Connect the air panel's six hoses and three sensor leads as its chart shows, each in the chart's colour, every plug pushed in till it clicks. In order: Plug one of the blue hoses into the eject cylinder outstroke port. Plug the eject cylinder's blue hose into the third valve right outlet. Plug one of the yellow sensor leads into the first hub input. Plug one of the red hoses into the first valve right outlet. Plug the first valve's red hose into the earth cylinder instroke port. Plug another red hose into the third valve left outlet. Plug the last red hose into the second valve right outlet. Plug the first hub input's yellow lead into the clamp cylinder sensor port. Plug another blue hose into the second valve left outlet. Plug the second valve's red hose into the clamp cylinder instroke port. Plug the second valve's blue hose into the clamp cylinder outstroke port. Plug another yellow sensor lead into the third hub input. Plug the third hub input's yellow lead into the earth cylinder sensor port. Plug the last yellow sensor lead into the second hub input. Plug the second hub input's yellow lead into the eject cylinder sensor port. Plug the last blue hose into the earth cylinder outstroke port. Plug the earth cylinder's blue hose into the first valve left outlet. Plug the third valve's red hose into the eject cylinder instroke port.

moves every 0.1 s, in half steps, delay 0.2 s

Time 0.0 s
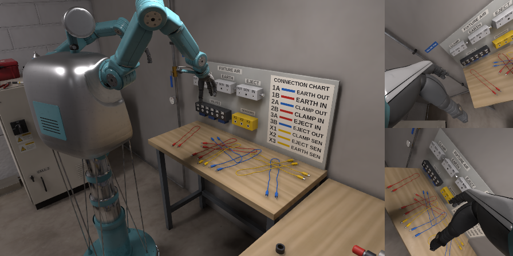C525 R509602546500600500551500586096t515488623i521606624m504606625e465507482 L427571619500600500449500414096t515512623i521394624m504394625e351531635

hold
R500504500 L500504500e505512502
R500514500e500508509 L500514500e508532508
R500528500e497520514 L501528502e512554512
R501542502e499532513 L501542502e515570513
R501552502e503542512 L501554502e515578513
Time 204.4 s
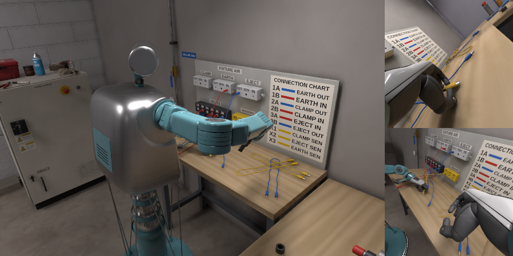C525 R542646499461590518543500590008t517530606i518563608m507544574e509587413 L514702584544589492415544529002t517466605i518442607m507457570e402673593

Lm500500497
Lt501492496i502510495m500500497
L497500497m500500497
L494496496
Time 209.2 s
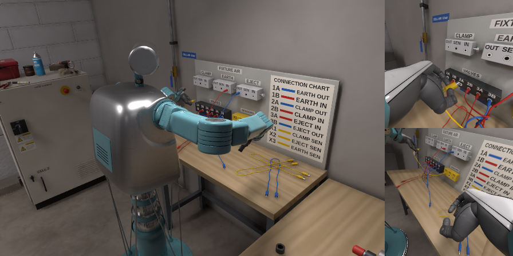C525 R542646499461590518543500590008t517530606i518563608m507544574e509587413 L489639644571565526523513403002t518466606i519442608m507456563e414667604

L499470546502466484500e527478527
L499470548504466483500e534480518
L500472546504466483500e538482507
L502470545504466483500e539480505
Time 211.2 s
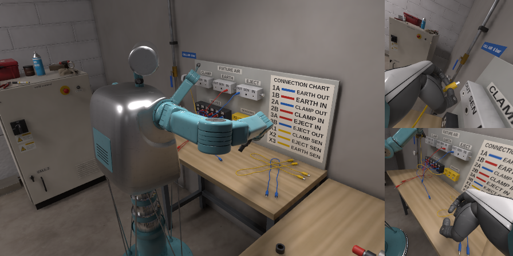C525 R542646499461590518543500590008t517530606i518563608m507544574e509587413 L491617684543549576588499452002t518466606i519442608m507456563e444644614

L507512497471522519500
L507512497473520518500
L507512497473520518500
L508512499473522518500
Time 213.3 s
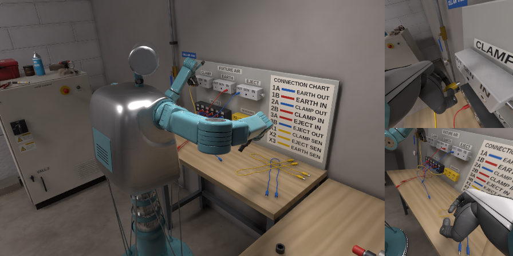C525 R542646499461590518543500590008t517530606i518563608m507544574e509587413 L495626680539589525564493423002t518466606i519442608m507455562e449632620

L512502512497496503500
L515502515497496503500
L515500515497496503500
L513500514
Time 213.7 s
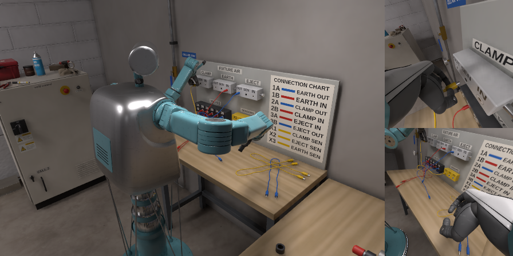C525 R542646499461590518543500590008t517530606i518563608m507544574e509587413 L497626682537590524566493425002t518466606i519442608m507455562e450629620

L511500510
L508500508
L507496506
L504496505
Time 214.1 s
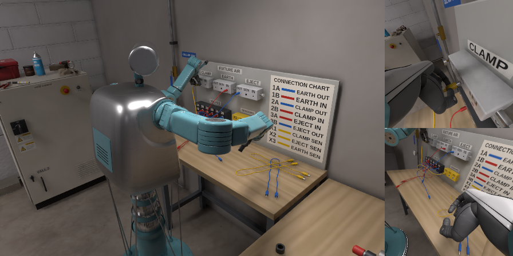C525 R542646499461590518543500590008t517530606i518563608m507544574e509587413 L499626684536590523567493426002t518466606i519442608m507455562e452625620

L504496505
hold
hold
hold
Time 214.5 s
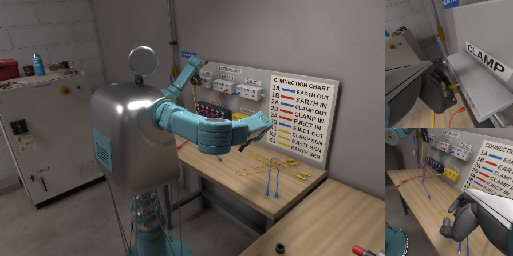C525 R542646499461590518543500590008t517530606i518563608m507544574e509587413 L500625685536590524567493426003t517466606i519442608m507455562e452624621

L503498501t503489495i502512492m500500501
Lt504481489i504518486
Lt505477486i505522483
L503500501t504476485
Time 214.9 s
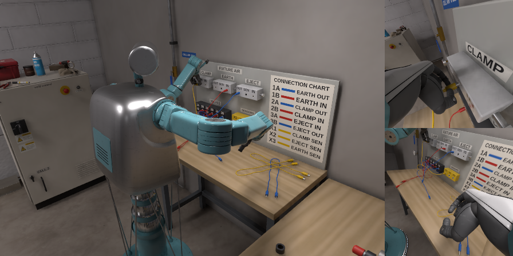C525 R542646499461590518543500590008t517530606i518563608m507544574e509587413 L500625685536590524567493426002t517466606i518442608m507455563e452624621

L503500503i506523482
L506500504
L511500506t505475484
L512500508
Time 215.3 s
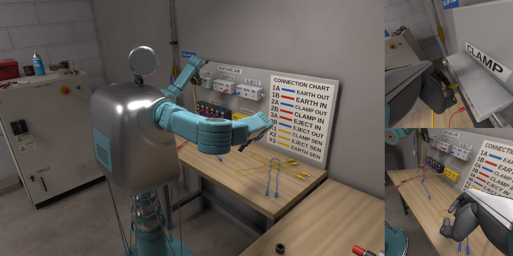C525 R542646499461590518543500590008t517530606i518563608m507544574e509587413 L500625685536590524567493426002t517466606i518442608m507455563e452624621

L515500509
L517500510
L518500512
L517500508
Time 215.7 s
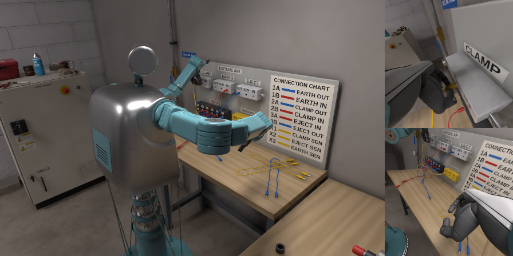C525 R541646499461590518543500590008t517530606i518563608m507544574e509587413 L502625686536590524567493426002t517465606i518442608m507455563e453622621

hold
hold
hold
L509500505
L503500503
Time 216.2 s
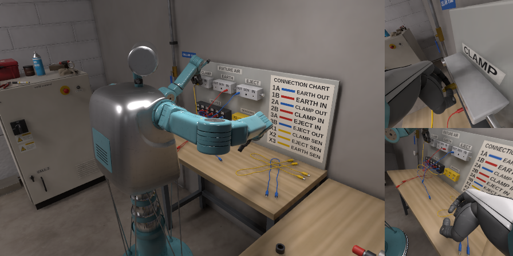C525 R541646499462590518543500590008t517530606i518563608m507544574e509587413 L502625686536590524567493426002t516465606i518442608m507455563e453621621

L500500500
L495498498
hold
L497500499500500500500
